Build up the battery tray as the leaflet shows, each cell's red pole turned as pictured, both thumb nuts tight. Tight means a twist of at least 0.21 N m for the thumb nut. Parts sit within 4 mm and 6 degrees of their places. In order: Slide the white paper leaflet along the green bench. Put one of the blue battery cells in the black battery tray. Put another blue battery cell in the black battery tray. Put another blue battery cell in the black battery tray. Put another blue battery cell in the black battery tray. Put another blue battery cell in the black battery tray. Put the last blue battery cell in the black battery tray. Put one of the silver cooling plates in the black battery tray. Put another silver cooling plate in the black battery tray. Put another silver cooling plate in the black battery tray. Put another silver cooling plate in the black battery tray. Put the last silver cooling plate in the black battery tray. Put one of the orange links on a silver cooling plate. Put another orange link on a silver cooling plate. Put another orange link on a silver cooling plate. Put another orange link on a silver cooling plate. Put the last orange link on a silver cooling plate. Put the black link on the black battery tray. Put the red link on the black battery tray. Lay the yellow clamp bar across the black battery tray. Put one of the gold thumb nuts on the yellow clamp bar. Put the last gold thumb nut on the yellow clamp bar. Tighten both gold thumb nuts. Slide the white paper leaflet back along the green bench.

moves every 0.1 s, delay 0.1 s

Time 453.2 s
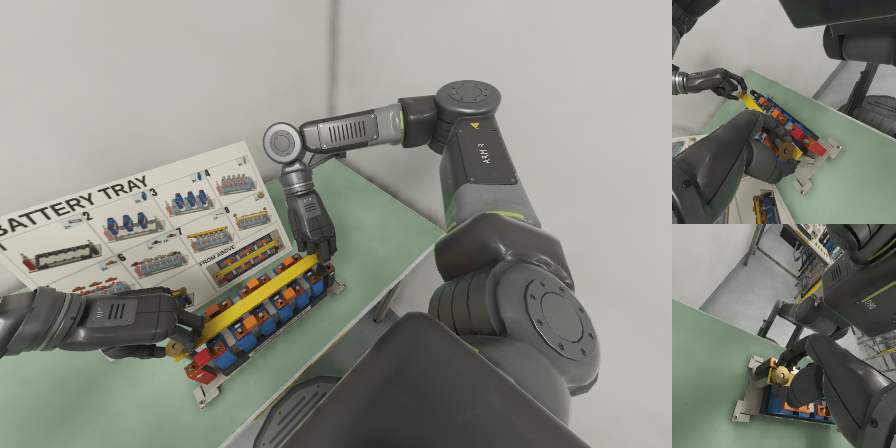C548 R505604325504600502541500409022t515528624i524566625m506566625r490540561l479540555e562537348 L448595271496600502404497471023t516472624i524434626m506434625r491460561l480461555e383545204 E458545

R500499499500557500500e551506484 L501499499500555500500t499488497m500505499
R500499499500557501500r500501498l500501498 L501499499500555499500r499499498l500499498
R500499499501555501500 L501499499500554500500e517500546
R500499499500555500500t501506499i499496499m500497499l500500499 L501499499500553500500t499492498i499504499m500502499r500500499e520492544
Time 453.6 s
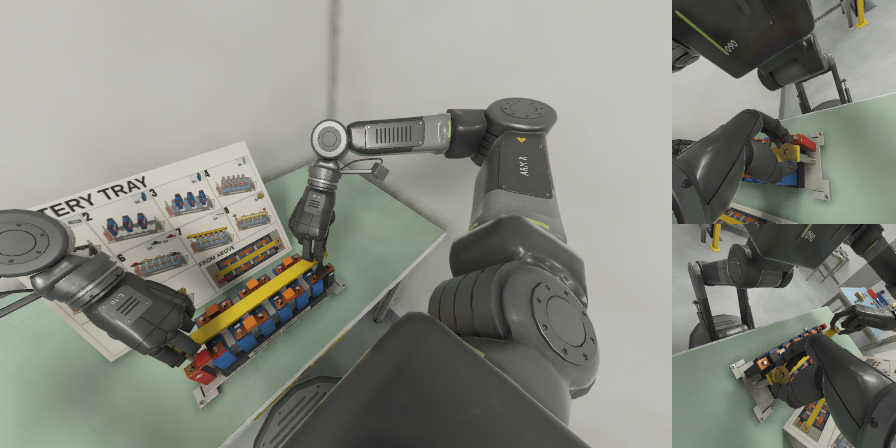C548 R505604323504600498461500408022t515529624i524566625m506566625r490540558l478541552e582541342 L445595272499600504412497547022t516472624i524435626m506435625r490460558l479460552e387549222 E458545

R499499499500554500500t500501500i500499500m500499500r500499501l500499501 L501499499500552501500t500498500i500501500m500500499r501501501l500501501
R499498499500543501500t500499500i500501500m500501500 L501499499499541501500t500501500i500499500m500499500l500501501
R499498499500506501500t499499500i500502500m500502500 L500499499499506501500t500501500i500498500m500498500e504498507
R499499499500470500500t500498500i500502500m500503500 L499499499500472500500t499501500i500498500m500497501
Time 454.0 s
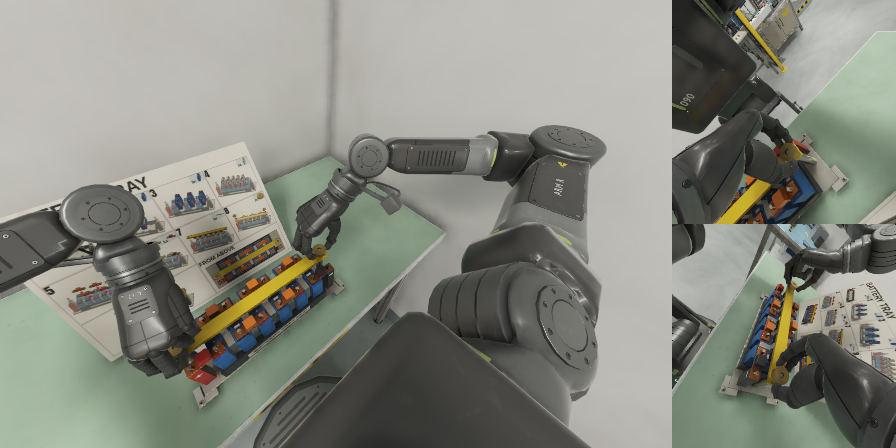C548 R504604321502600496413500450025t515527624i524567626m506567625r491540558l478540553e598547332 L444595274502600504455497589026t517475625i525434626m506434625r491461558l479461553e394548238 E458545

R498499499500450499500t500497500i500502500m500503500e462483525 L497500498500453500500t499501499i500497499m500496500e481499465
R499499498500444499500t500492500i500507500m500507500r500500502l500500502 L498500498500448500500t500506499i500492499m500493500r500500502l500500502
R500499498500443500500t500491500i500508500m500508500r500500503l501498503 L500499499500446500500t500510499i499490500m500491500l500500503e482497455
R501499498500443500500t500503500i500495500m500497500r499501507l501499506 L501499499500445500500t499497500i499503500m500502500r499499507l500500506
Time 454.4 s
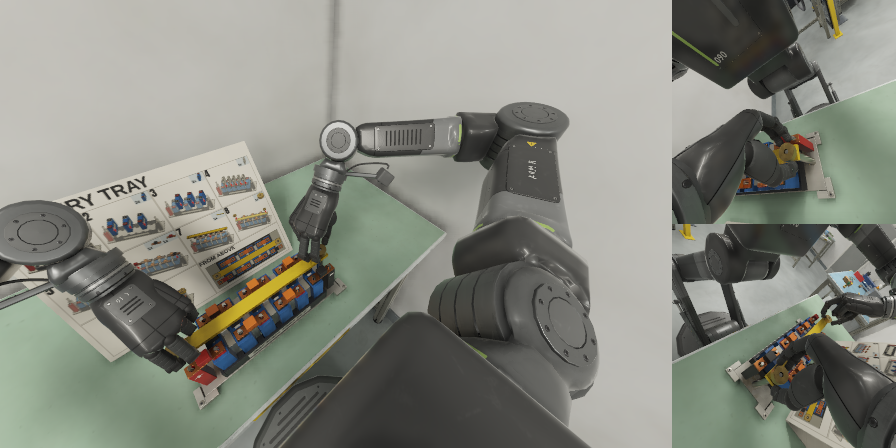C548 R505604323504600499466501406036t515522624i524573626m506573625r491540559l478540554e586541340 L445595272498600504410497544035t516478624i525428625m506428625r491461560l478461554e389547226 E458545

R501499499500443500500i500493500m500495500e448489517 L501499499500445500500t499494500i499504500m500505500e487491452
R500500499500443499500t500506500 L500499498501446500500t499494500i500505500m500505500
R500499499500447499500t500505500i500493499m500495500l500500501e454493509 L499499498501450500500t500495500i500505500m500505500
R500499499500452499500t500504500i500493499m501495500 L500499498501455499500m500505500e499479469
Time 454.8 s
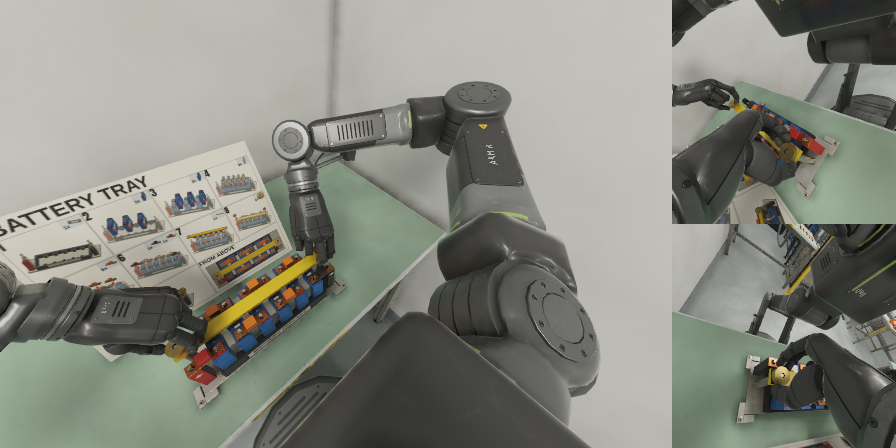C548 R505604326504600502545500411028t515526624i524568626m506569625r490541566l479539559e565537347 L448595271496600501405496468030t515475624i524430625m506431625r490460566l478461559e383544208 E458545

R500499499501463500500t500504500m501495500 L502498499501464499500i500505500m500505500
R500500499501480500500t500502500i499498500m500499500 L502498499501481499500t500501500i500501500m500501500
Rt500506498i499496499m500498499r500500499l500500499 Lt501496499i499502499m500502499
Rt500511497i498494498m499496498r500500497l501500497 L500499500t502490498i499503499m500503498r500500497l501500498
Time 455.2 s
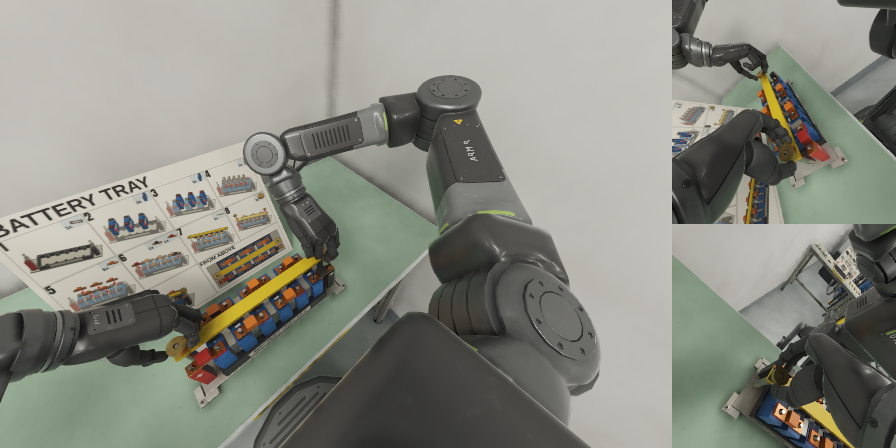C548 R504604327503600504578500438024t516527625i524565626m506566626r490541566l479539559e554536349 L449595272496600500426498433026t514475624i524434626m506434626r490460566l478461559e383538199 E458545

Rt500512497i499493498 Lt502487497i499504499m500505498
R501499499500509500500r500500497 L500499500500508501500r500500497l501499497
R501499499500528500500r500500497l501500498e519501498 L500499500500526501500i499505499r500500497e498525513
R501499499500543500500l501500498 L500499500500541500500m499505498l500500498
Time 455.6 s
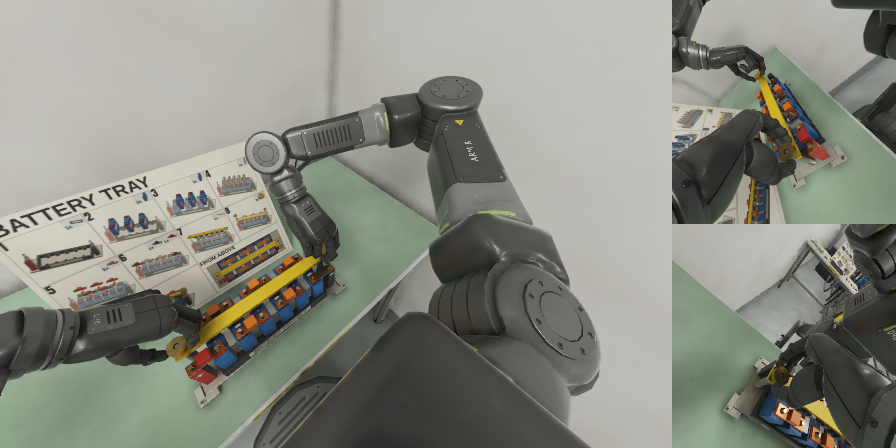C548 R504604326503600503572500431022t515528624i525565626m506566625r490540562l479539557e555536349 L449595272496600500420497440023t516472624i524434625m507434625r490460563l479460556e383538199 E458545

R500499499500551500500r500500497l500500498e541506494 L501499499500549500500i499506498r500500497l500500498
R500499499500554501500t502511497r500501497l500500498 L501499499500552500500r500500497l500500498
R500499499500555501500e550506485 L501499499500553500500
R500499499500556501500r500501497l500501498 L501499499500554500500t498490498i500506499r500499497l500499498
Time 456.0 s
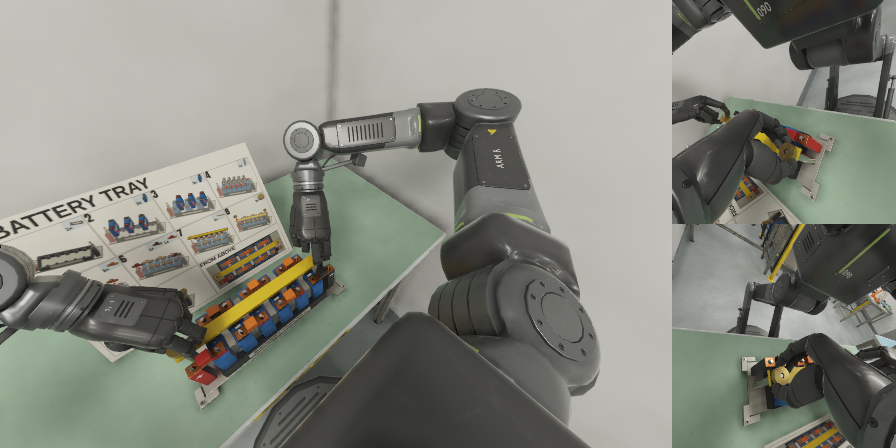C548 R505604324505600501506500400022t515528624i525565626m506566625r490541559l479539554e570539346 L446596272497600503400497505023t517472624i523434625m506435625r490460559l479460554e384548211 E458545

R500499499500555500500 L501498499500554500500e517503548
R500499499500555500500t501507498i499495499m500497499 L501498499500554500500t499493498i500504499m500503499r500500499l500500499e520494546
R500499499500555500500t500502500i500498500m500499500r500500501l500499501 L501499499500553500500t500498500i499501500m500501500r500501501l500501501
R499498499500547501500t500499500i500501500m500501500 L501499499499544501500t501500500i499499500m500499500e520487534
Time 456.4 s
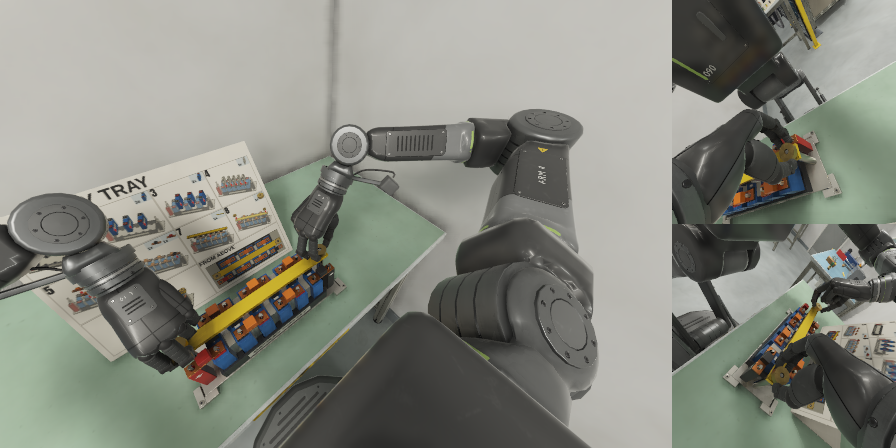C548 R505604322504600497432501426022t515528624i525565626m506566625r490541557l478540552e590543337 L444595273501600505432497573023t516473624i524434625m506435625r490459557l478459552e390549230 E458545

R499498499500511501500t500499500i500501500m500502500 L500499499499511501500t500501500i499498500m500498500r500500501e506483509
R499499499500471500500t500498500i499502500m500502500 L499499499500474501500t499501500i500498500m500497500
R498500499500450499500t500497500i500502500m500502500 L497500498500453500500t499501499i500497499m500497500
R498499499500445500500t500494500i499507499m500506500r500500502l501500501e456484524 L498500498500448500500t500506499i500494500m500493500r500500502l501500501
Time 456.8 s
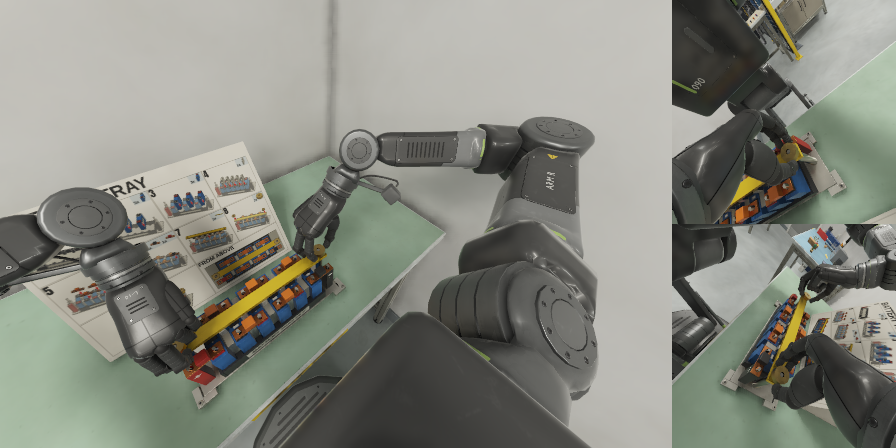C548 R504604322503600497432500426027t515526624i525568626m506568625r490541558l478539553e594545335 L444595273500600504432497573028t516475625i523432625m506433625r490460559l478460553e392545234 E458545

R500499499500443500500t500491500i499512499m500510500r500499504l500500503 L499499499500446500500t499509499i500492500m500491500r500500503l500500503
R500499499500444500500t500503500i499496500m501497500r500499508l501500506 L501498499500446500500t498498500i501501500m501502500r500500507l501501506e485497454
R500500498500444500500i499495500m501495500 L501499499500446500500m501504500l500501505
R500500498500444500500i500494500m500495500r500500504e450491512 L500499498501447500500t499495500m501504500e492489456
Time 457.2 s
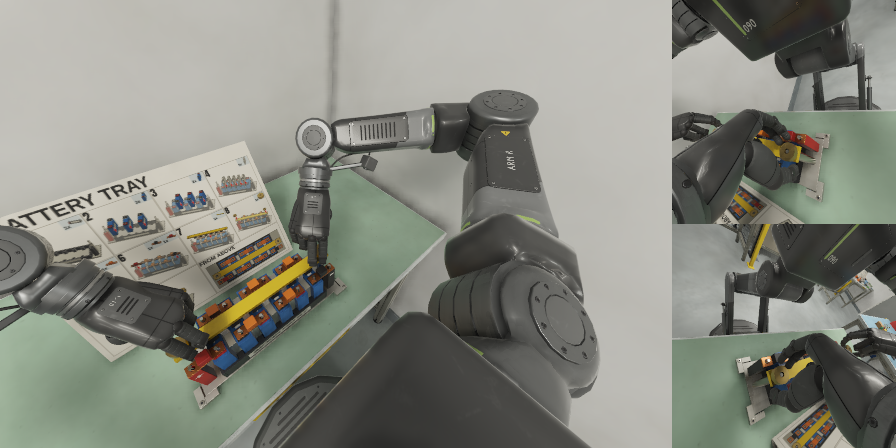C548 R505604325504600500507500400035t515522624i524573626m506572625r490540564l479539558e575539344 L447595272496600502400496505036t515479624i524428625m506429625r491460564l479461558e385546217 E458545

R500500499501448499500t500505500i500494500m500495500l500500501 L500499498501451499500t500496500i500504500m500504500l500500501
R500498499501452499500t500504500i500494500m500495500 L501498498501454499500t500497500i500504500e499474468
R500498499500464499500t500504500i500494500m500495500 L501498499501465499500i500504500m500504500
R501499500500480500500t500502499i500497499m500499499 L502498499501482500500t500497500i500504500m500504500
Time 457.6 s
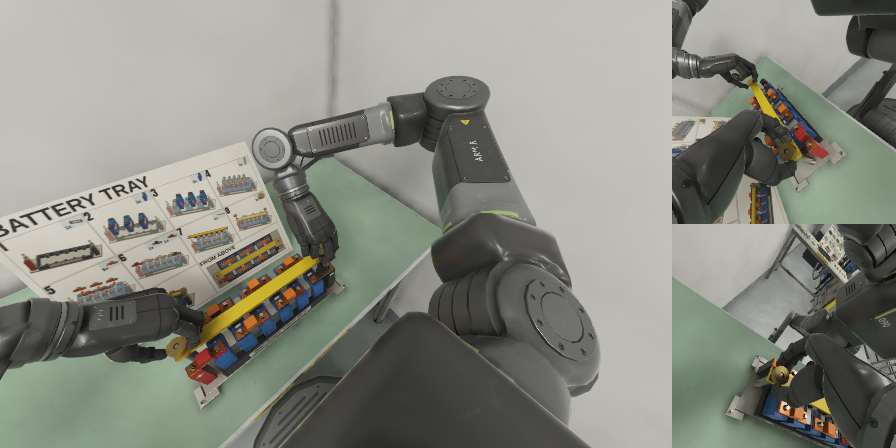C548 R504604326503600503571500430024t515527625i524567626m506567626r490540566l479539560e557536349 L449595272496600500420497440026t515474624i524433625m506433625r490460566l479461560e383539202 E458545

Rt500507498i499495498m500498498r500500498l500500499 Lt500501500i499499500m500502500
Rt501512497i499494498m500496498r500500497l501500497 Lt502496500i499500500m500501500
Rt501512497 Lt502491498i499502499m500502499r500500497l500499498
R501499499501509500500m500495498r500500497l501501497 L500499499500508500500t502492498m500501499l501500497e499509503
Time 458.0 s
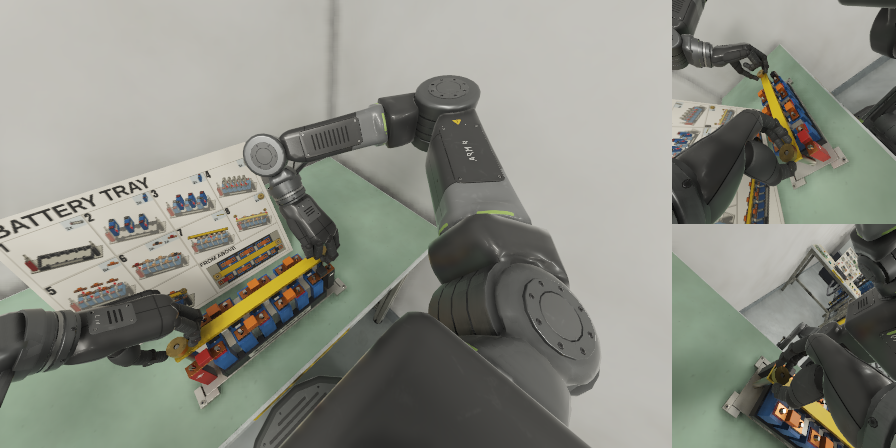C548 R504604327503600503578500438023t515529624i524566626m506567625r490540564l479539558e553536349 L449595272496600500426497433025t514475624i523434625m507435625r490460566l479461560e383536199 E458545

R501499499501527500500t501510497i499493498r500500497l501500497e518500499 L500499499500525500500t501495499i500502500l501500497e497530511
R501498499500542500500r500500497l500500498 L501500499500540500500t501495499m500502499r500500497l501500498
R501498500499551500500t502510497r500500497l500500498 L501499499500548500500t500494499i500504499m500503499l500500498
R501499500500554500500e546506490 L501499499500551500500t500493499r500500497l500500498
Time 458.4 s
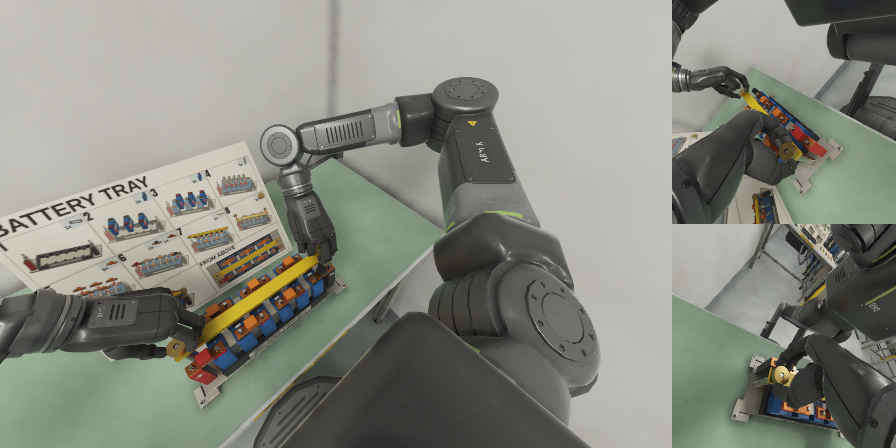C548 R505604326504600502545500411022t514528624i524566626m506566625r490540561l479539555e560536348 L448595271496600502405497467024t516473624i524434625m506434625r491460562l479461556e383544203 E458545

R501499499500555501500r500501497l500501498 L501499499500553500500t499492498i499504499m500504499r499500497l500500498
R501498499500554501500 L501499499500552500500t499491498i499504499l500499498e514505547
R500498499500554501500 L501499499500552500500t500490497r500499497l500499498
R500499499500554500500t502507498i499496499m500497499 L501499499500552500500t500493498i500503499m500503499r500499499e519494544
